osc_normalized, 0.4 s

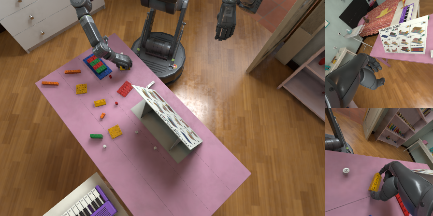R 493 -48 22, 0 0 -100, -39 92 0, 38, tips 15 10 124, 15 83 125, 6 44 72, -10 40 64, -21 39 58. L 391 429 408, 0 -1 -100, -97 -25 0, 26, tips 15 -26 124, 21 -67 126, 4 -67 125, -12 -68 122, -28 -70 109. Base. Camera 1140 393 1223, -35 -10 -93, -33 94 3

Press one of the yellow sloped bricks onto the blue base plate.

[-0.001, 0.000, 0.083, 0.000, 0.000, 0.000, 0.53, 0.006, 0.049, -0.017, 0.009, -0.045, -0.020, 0.000, 0.000, -0.018, 0.001, -0.001, -0.021, 0.000, 0.001, -0.017, 0.000, 0.000, 0.000, 0.000, 0.000, 0.000, 0.46, 0.000, 0.000, 0.000, 0.000, 0.000, 0.000, 0.000, 0.000, 0.000, 0.000, 0.000, 0.000, 0.000, 0.000, 0.000, 0.000, 0.000, 0.000]
